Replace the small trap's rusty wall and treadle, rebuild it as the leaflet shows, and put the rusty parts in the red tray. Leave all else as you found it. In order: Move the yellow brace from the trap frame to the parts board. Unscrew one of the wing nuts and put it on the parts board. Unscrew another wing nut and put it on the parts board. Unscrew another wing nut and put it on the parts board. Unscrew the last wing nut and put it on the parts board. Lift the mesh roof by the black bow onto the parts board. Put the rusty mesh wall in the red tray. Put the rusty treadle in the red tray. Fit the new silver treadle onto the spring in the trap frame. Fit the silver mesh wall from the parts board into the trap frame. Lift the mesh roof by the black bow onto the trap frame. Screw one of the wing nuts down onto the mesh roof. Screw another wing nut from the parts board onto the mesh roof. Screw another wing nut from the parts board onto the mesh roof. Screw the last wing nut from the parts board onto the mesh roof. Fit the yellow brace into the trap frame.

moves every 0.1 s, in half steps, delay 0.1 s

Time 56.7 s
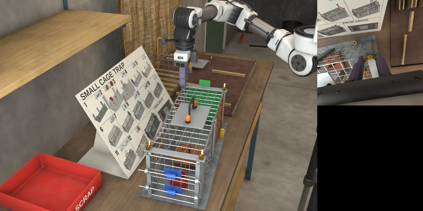C531 R520645527500600500531500595031e574601598

hold
R502500498500500500515
R500500498500500500512
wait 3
R500500502
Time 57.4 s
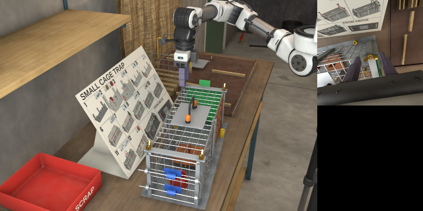C531 R520645527500600500531500595046e574601598

R502498500500508500500
R502498500500530500500
R500498498500558500500
R500498498500584500500
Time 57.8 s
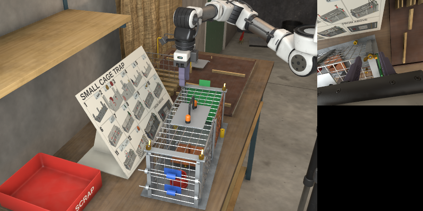C531 R520644527500600500539500592043e574601598

R500498500500600500500
R500500500498608500500
R500500500498610500500e506488499
R500502500500610500500e504494500
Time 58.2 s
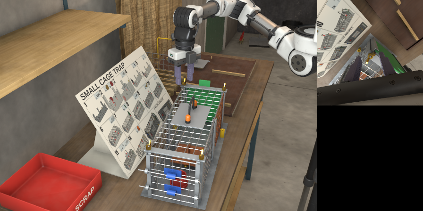C531 R520644527500600500587500549043e577594597

R500502500500610500500e500502500
R500500502500610500500e500500500
R500500500500610500500e502496500
R500500500500610500500e498502500
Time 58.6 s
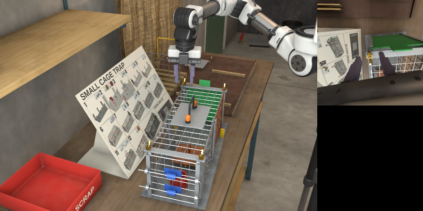C531 R520644527500600500596500473043e577594597

R500500500500608500500
R498500500500608500500e498504500
R500500500500610500500e500500500
R500502498498610500500e496512502
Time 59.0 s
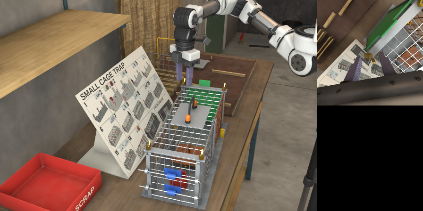C531 R520644527500600500551500414043e577593596

R500500500500602500500e500502500
R500502500500584500500
R500500500500560500500
R500500500500530500500
